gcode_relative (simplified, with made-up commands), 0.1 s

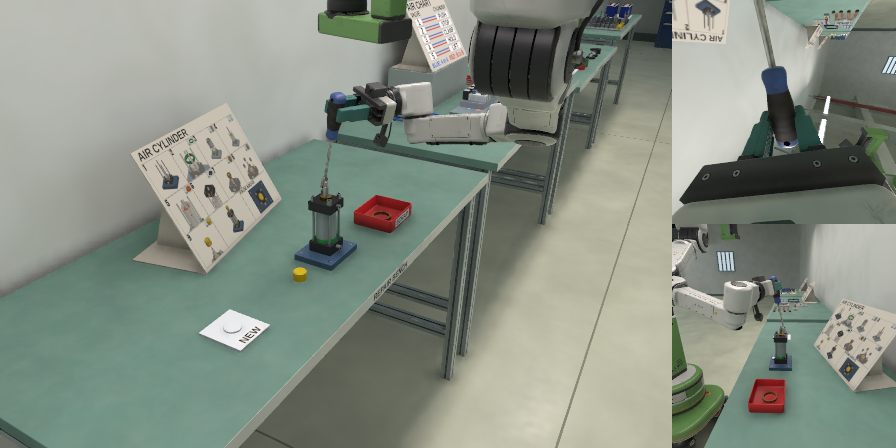R 814 -141 347, 12 99 4, -96 12 -23, 32. Base. Camera -52 676 684, 65 -61 -45, -68 -73 1

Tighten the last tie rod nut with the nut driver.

G91 G1 X-0.7 Y-0.9 Z-2.8 A0.0 B0.0 C0.0 S0.0
